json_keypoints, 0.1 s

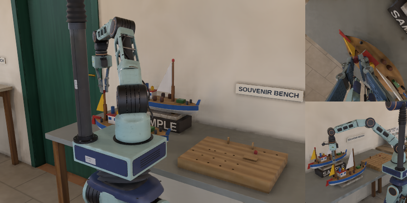R 401 495 234, 2 0 -100, 87 -50 2, 15. Base. Camera -812 -680 609, 79 55 -26, 57 -82 -1
{"arm": {"points": [399.2, 495.8, 353.6, 386.3, 503.9, 233.3, 416.2, 486.7, 233.9]}, "base": [0.0, 0.0, 0.000]}

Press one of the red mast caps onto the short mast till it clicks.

{"arm": {"points": [399.1, 495.6, 358.4, 389.4, 501.9, 238.1, 412.8, 488.5, 238.6]}, "base": [-0.1, 0.2, 0.000]}
